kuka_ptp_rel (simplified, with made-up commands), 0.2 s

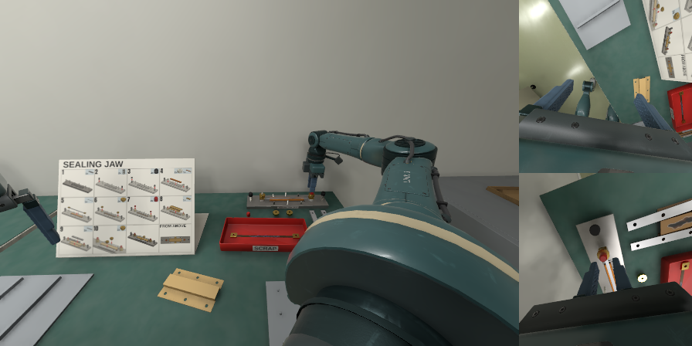R joints 28 97 -39 66 100 -83 115, 304 -695 915, -1 1 -100, -60 80 1, 26. L joints 113 17 -92 79 -69 98 -117, 478 43 1088, 0 0 -100, 0 -100 0, 110. Torso joints 354. Base. Head -51 28. Camera 86 -71 1310, 55 -69 -47, -78 -63 0

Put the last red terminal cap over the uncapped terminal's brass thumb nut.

R: PTP_REL {A1 0.92, A2 -1.37, A3 4.04, A4 5.98, A5 -3.70, A6 -3.36, A7 4.00}
